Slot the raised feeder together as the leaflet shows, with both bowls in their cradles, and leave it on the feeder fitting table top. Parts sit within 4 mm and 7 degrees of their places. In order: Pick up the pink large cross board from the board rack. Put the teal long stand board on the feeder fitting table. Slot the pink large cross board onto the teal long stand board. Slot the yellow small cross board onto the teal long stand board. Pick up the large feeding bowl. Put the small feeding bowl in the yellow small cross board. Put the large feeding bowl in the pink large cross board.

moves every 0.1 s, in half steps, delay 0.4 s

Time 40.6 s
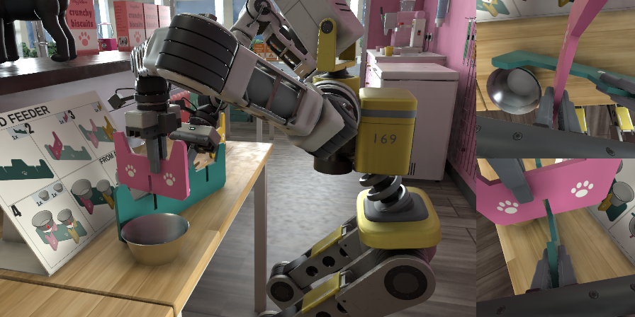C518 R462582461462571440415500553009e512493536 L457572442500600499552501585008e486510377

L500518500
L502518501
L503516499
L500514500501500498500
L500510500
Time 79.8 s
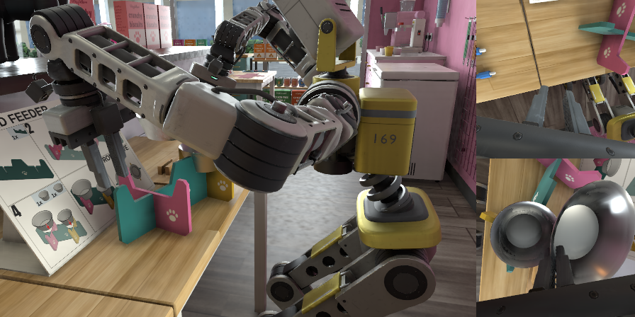C518 R471555486458590492412457480004e519496560 L451556390512598517558479579024e504533354

R496510419
R497514426
R493520439
R489528453
R488544473
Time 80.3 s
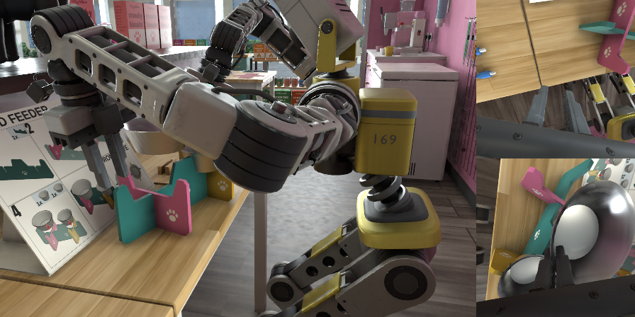C518 R470557462458590491412457480004e512494537 L451556390512598517558479579024e504533354

R492554490
R496546498e492510490
R499530497
R501514498
hold
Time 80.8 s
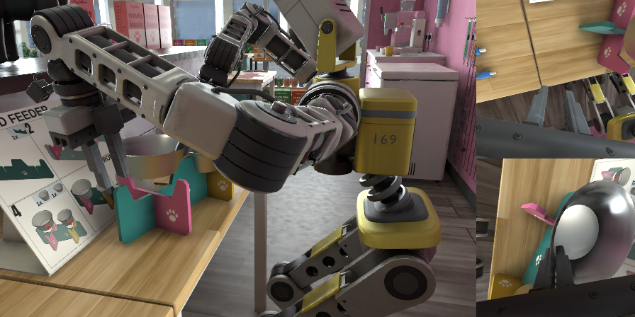C518 R467566449458590491412457480004e507498522 L451556390512598517558479579024e504533354

hold
hold
R499502502
R499506502
R499510502
R500514500502500501500
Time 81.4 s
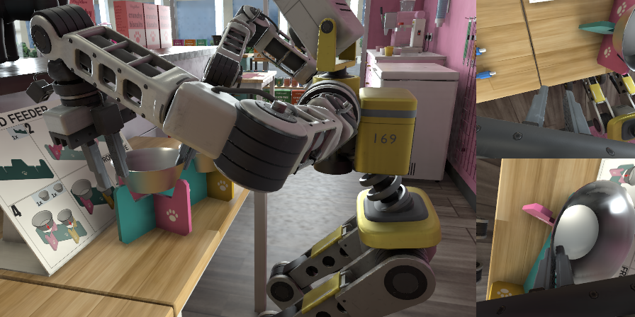C518 R467572448458590491412457480004e506500520 L451556390512598517558479579024e504533354

R500514500
R498512499
R500510500
R500506500
R500502500
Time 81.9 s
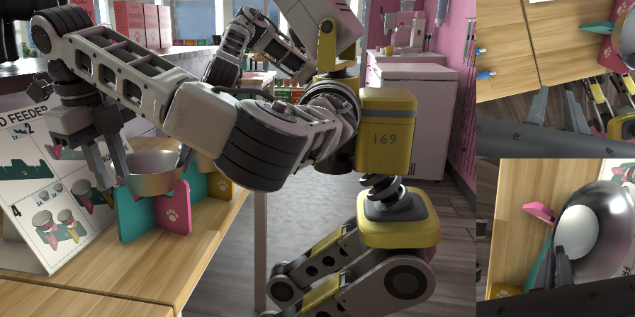C518 R467574449457590491412456479004e505501520 L451556390512598517558479579024e504533354

hold
hold
R501502498
R499506497
hold
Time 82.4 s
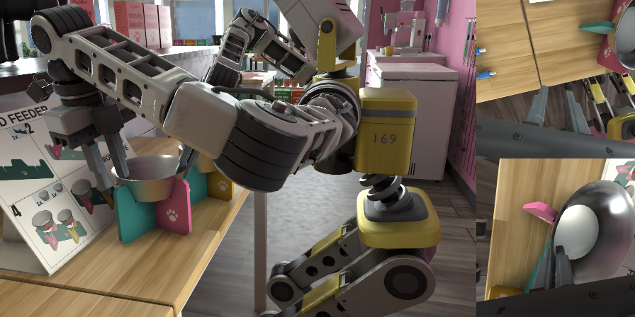C518 R467576449457590491412457479004e505502519 L451556390512598517558479579024e504533354

R500502500501500498515
R500502500501500498507
hold
hold
R500500500502500501513
hold
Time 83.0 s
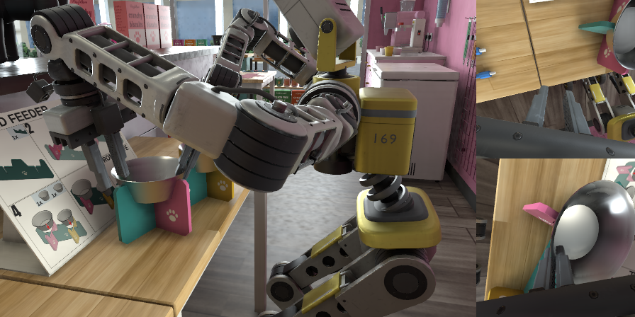C518 R467577448458590491412457479015e505502519 L451556390512598517558479579024e504533354

hold
hold
hold
hold
R508482502
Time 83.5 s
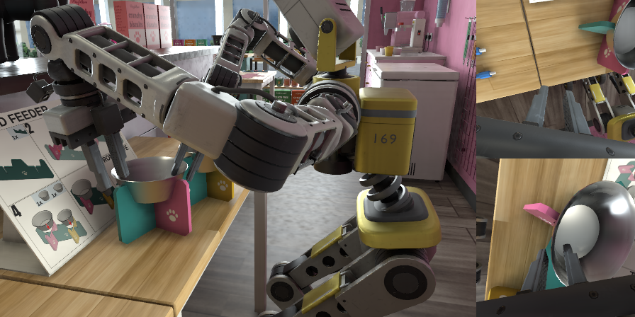C518 R467577448458590492412457479024e505502518 L451556390512598517558479579024e504533354

R518464504
R526444505
R532432508
R531434514
R529448522
R530464540500504496500
R532474559499508493500e522480557
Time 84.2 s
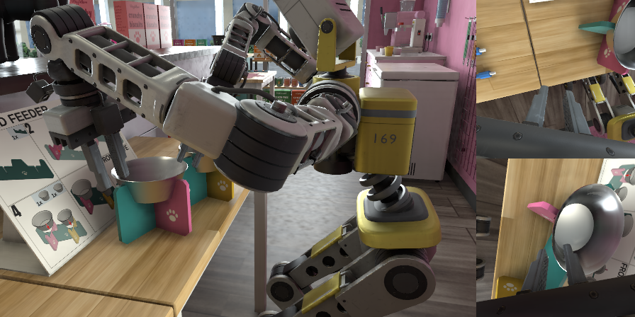C518 R471568449458590492412457479024e507499521 L451556390512598517558479579024e504533354

R529480575500508491500
R526484587501510489500
R525486593501512487500
R528488597501510487500e532502583
R528490592501510489500
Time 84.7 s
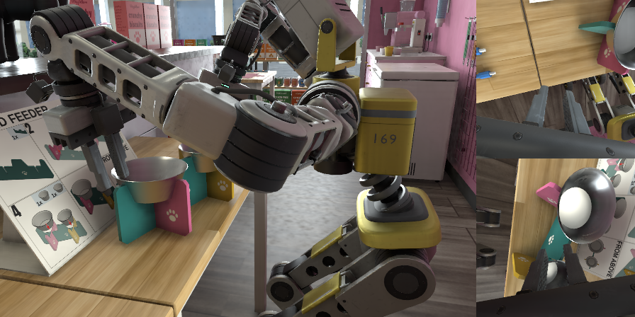C518 R480556460460591493410459482024e513491532 L451556390512598517558479579024e504533354

R528490588502510490500
R528492583502508490500
R528494581501508489500
R527494581500508491500e545518565
R526494582502508492500
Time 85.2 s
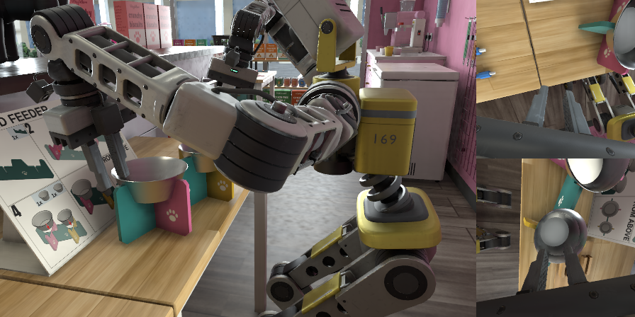C518 R487552486469595496405469491024e521491555 L451556390512598517558479579024e504533354

R528496583502510490500
R528498583502510490500
R528498583502508492500
R529498580500508491500e559534549
R524498571502508492500
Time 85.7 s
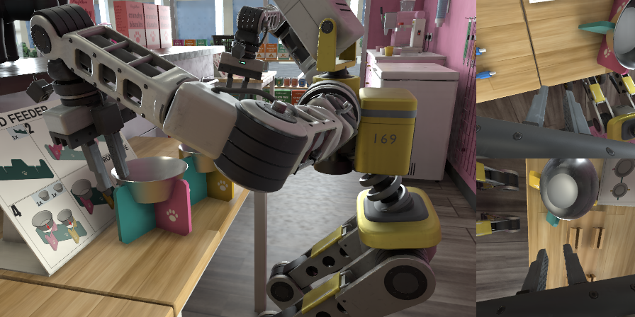C518 R495550509477597499403477498024e533497575 L451556390512598517558479579024e504533354

R518498561501506494500
R513500548500504496500
R509500533502504496500
R504500515
R500500504
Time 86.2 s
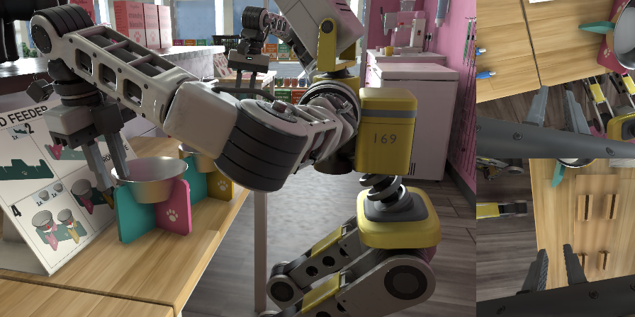C518 R502550530484599501401484506024e547506589 L451556390512598517558479579024e504533354

hold
hold
hold
hold
hold
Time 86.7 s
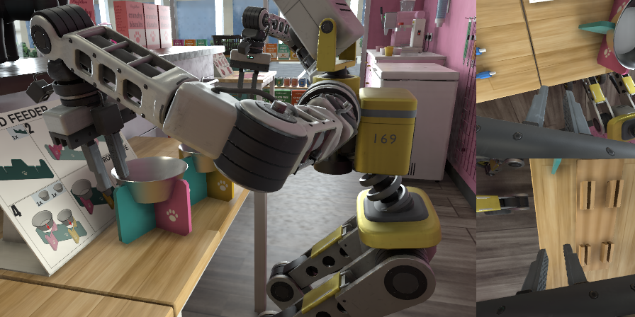C518 R504550536486599501401486508024e552511593 L451556390512598517558479579024e504533354

hold
hold
hold
hold
hold
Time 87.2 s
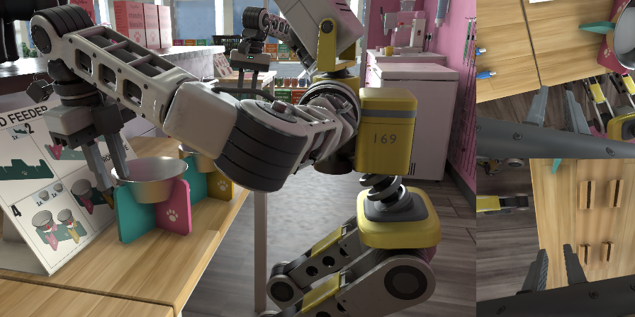C518 R504550536486599501401486508024e552511593 L451556390512598517558479579024e504533354

done
